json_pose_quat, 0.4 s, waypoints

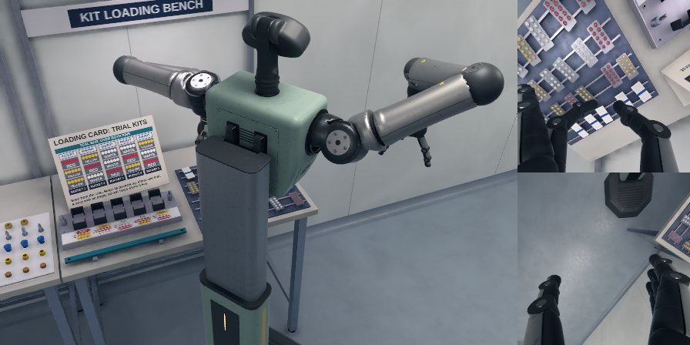R 411 -313 399, 0 0 -100, 0 100 0, 126, tips 0 -75 145, 23 74 147, 0 74 147, -23 74 147. L 298 423 184, 0 0 -100, -24 97 0, 22, tips 0 23 144, 23 -100 132, 0 -16 145, -23 -100 132. Base. Camera -956 -644 1312, 67 44 -60, 56 -83 1
{"right": {"position": [0.411, -0.313, 0.399], "rotation": [0.001, 0.000, -1.000, -0.001], "gripper": 0.126, "thumb": [0.000, -0.075, 0.145], "index": [0.023, 0.074, 0.147], "middle": [0.000, 0.074, 0.147], "ring": [-0.023, 0.074, 0.147]}, "left": {"position": [0.298, 0.423, 0.184], "rotation": [0.001, 0.123, -0.992, 0.002], "gripper": 0.022, "thumb": [0.000, 0.023, 0.144], "index": [0.023, -0.100, 0.132], "middle": [0.000, -0.016, 0.145], "ring": [-0.023, -0.100, 0.132]}, "base": [0.000, 0.000, 0.000]}

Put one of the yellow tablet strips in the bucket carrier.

{"right": {"position": [0.411, -0.314, 0.398]}, "left": {"position": [0.256, 0.468, 0.124], "rotation": [0.002, 0.357, -0.934, 0.002], "gripper": 0.027, "thumb": [0.000, 0.023, 0.145], "index": [0.023, -0.104, 0.128], "middle": [0.000, -0.021, 0.147], "ring": [-0.023, -0.104, 0.128]}}
